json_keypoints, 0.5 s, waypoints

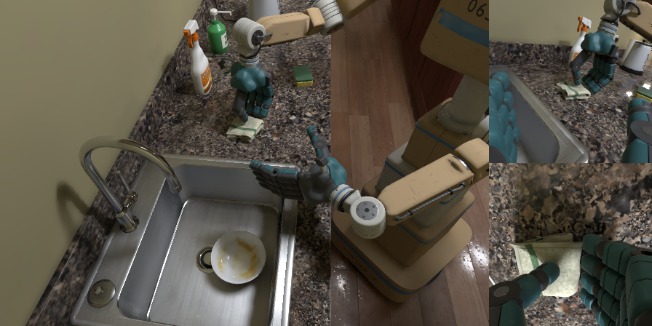R 524 -449 918, 12 5 -99, -92 -36 -13, 30, tips 0 -29 180, 43 27 184, 14 27 184, -14 27 184, -43 27 184. L 591 -168 991, 0 -99 -11, -97 -2 23, 156, tips 0 97 180, 43 -93 183, 14 -93 183, -14 -93 183, -43 -93 183. Camera 974 258 1650, -32 -56 -77, -81 58 -8
{"right": {"points": [509.9, -454.9, 1036.8, 547.2, -440.3, 921.0, 501.0, -458.3, 914.6], "thumb": [0.0, -29.2, 180.3], "index": [42.7, 26.6, 184.0], "middle": [14.2, 26.6, 184.0], "ring": [-14.2, 26.6, 184.0], "little": [-42.7, 26.6, 184.0]}, "left": {"points": [591.9, -48.4, 1003.8, 505.5, -169.5, 1010.8, 677.3, -165.9, 970.9], "thumb": [0.0, 96.6, 180.2], "index": [42.7, -93.4, 183.4], "middle": [14.2, -93.4, 183.4], "ring": [-14.2, -93.4, 183.4], "little": [-42.7, -93.4, 183.4]}}

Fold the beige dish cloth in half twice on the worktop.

{"right": {"points": [507.8, -453.7, 1024.7, 545.7, -439.0, 909.1, 499.2, -457.4, 902.5], "thumb": [0.0, -30.1, 180.5], "index": [42.7, 26.5, 184.0], "middle": [14.2, 26.5, 184.0], "ring": [-14.2, 26.5, 184.0], "little": [-42.7, 26.5, 184.0]}, "left": {"points": [592.1, -48.8, 1004.6, 505.7, -169.9, 1010.6, 677.5, -166.1, 971.1]}}
